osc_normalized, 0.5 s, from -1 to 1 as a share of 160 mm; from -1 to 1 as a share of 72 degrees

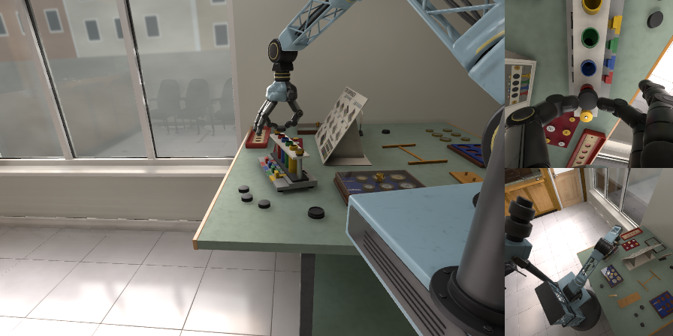R 836 212 167, -1 4 -100, -8 100 4, 27, tips 0 -28 158, 30 95 176, 0 23 161, -30 95 176. Base. Camera -233 431 441, 92 -8 -38, -11 -99 -5

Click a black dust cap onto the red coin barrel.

[-0.005, -0.008, -0.111, 0.000, 0.000, 0.000, 0.83, 0.000, 0.000, 0.000, 0.000, 0.000, 0.000, 0.000, 0.000, 0.000, 0.000, 0.000, 0.000, 0.000, 0.000, 0.000]
